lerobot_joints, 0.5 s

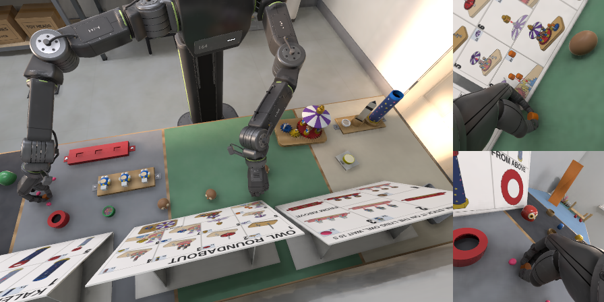R joints 97 85 -124 66 -118 48 -91, 404 -737 14, 14 1 -99, 8 -100 0, 7, tips 13 29 104, 20 46 104, 5 51 105, -8 34 54, -17 33 48. L joints 79 -6 -97 47 53 -53 40, 655 -88 14, 7 17 -98, -91 41 0, 3, tips 12 -27 104, 14 -49 105, 6 -37 59, -8 -34 52, -17 -33 47. Torso joints 634. Base. Camera 841 -294 726, -45 22 -87, 40 92 3
{"right_j1.pos": 97.1, "right_j2.pos": 85.5, "right_j3.pos": -124.3, "right_j4.pos": 66.1, "right_j5.pos": -118.5, "right_j6.pos": 48.1, "right_j7.pos": -90.8, "right_grip.pos": 8, "right_thumb_x.pos": 12.9, "right_thumb_y.pos": 29.2, "right_thumb_z.pos": 104.2, "right_index_x.pos": 19.9, "right_index_y.pos": 46.2, "right_index_z.pos": 104.3, "right_middle_x.pos": 4.9, "right_middle_y.pos": 50.6, "right_middle_z.pos": 105.4, "right_ring_x.pos": -8.2, "right_ring_y.pos": 33.7, "right_ring_z.pos": 53.5, "right_little_x.pos": -17.5, "right_little_y.pos": 32.8, "right_little_z.pos": 48.3, "left_j1.pos": 78.9, "left_j2.pos": -6.0, "left_j3.pos": -97.0, "left_j4.pos": 47.1, "left_j5.pos": 53.4, "left_j6.pos": -53.2, "left_j7.pos": 40.3, "left_grip.pos": 4, "left_thumb_x.pos": 12.1, "left_thumb_y.pos": -27.1, "left_thumb_z.pos": 103.8, "left_index_x.pos": 13.5, "left_index_y.pos": -49.0, "left_index_z.pos": 104.6, "left_middle_x.pos": 5.6, "left_middle_y.pos": -36.8, "left_middle_z.pos": 58.5, "left_ring_x.pos": -8.5, "left_ring_y.pos": -33.7, "left_ring_z.pos": 52.5, "left_little_x.pos": -17.3, "left_little_y.pos": -32.7, "left_little_z.pos": 47.2, "t1.pos": 634.4, "forward.pos": 0.0, "left.pos": 0.0, "turn_left.pos": 0.0}

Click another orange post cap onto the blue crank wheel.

{"right_j1.pos": 97.0, "right_j2.pos": 85.5, "right_j3.pos": -124.3, "right_j4.pos": 66.0, "right_j5.pos": -118.4, "right_j6.pos": 48.0, "right_j7.pos": -90.8, "right_grip.pos": 0, "right_thumb_x.pos": 13.6, "right_thumb_y.pos": 40.9, "right_thumb_z.pos": 100.3, "right_index_x.pos": 18.9, "right_index_y.pos": 41.9, "right_index_z.pos": 103.2, "right_middle_x.pos": 5.2, "right_middle_y.pos": 42.4, "right_middle_z.pos": 102.3, "right_ring_x.pos": -8.0, "right_ring_y.pos": 33.5, "right_ring_z.pos": 49.0, "right_little_x.pos": -17.6, "right_little_y.pos": 32.9, "right_little_z.pos": 43.9, "left_j1.pos": 78.9, "left_j2.pos": -6.0, "left_j3.pos": -97.0, "left_j4.pos": 47.1, "left_j5.pos": 53.4, "left_j6.pos": -53.2, "left_j7.pos": 40.3, "left_grip.pos": 0, "left_thumb_x.pos": 15.1, "left_thumb_y.pos": -47.1, "left_thumb_z.pos": 96.8, "left_index_x.pos": 16.1, "left_index_y.pos": -31.7, "left_index_z.pos": 96.5, "left_middle_x.pos": 5.6, "left_middle_y.pos": -36.9, "left_middle_z.pos": 54.1, "left_ring_x.pos": -8.3, "left_ring_y.pos": -33.6, "left_ring_z.pos": 49.2, "left_little_x.pos": -17.3, "left_little_y.pos": -32.8, "left_little_z.pos": 44.2, "t1.pos": 634.3, "forward.pos": 0.0, "left.pos": -0.1, "turn_left.pos": 0.0}
